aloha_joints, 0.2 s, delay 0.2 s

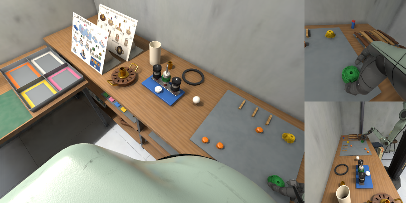R joints 53 9 111 25 -84 5, 499 -335 52, 29 30 -91, 72 -70 -1, 44, tips 20 13 149, 20 99 150, 8 52 89, -14 48 80. Torso joints 658. Base. Camera 84 48 767, 42 38 -82, 67 -74 0
[0.921, 0.158, 1.930, 0.435, -1.463, 0.090, 0.38, 0.020, 0.013, 0.149, 0.020, 0.099, 0.150, 0.008, 0.052, 0.089, -0.014, 0.048, 0.080, 0.658, 0.000, 0.000, 0.000]

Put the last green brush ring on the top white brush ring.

[0.903, 0.137, 1.902, 0.428, -1.408, 0.085, 0.30, 0.020, 0.019, 0.149, 0.020, 0.093, 0.150, 0.008, 0.052, 0.088, -0.014, 0.048, 0.080, 0.658, 0.000, 0.000, 0.000]
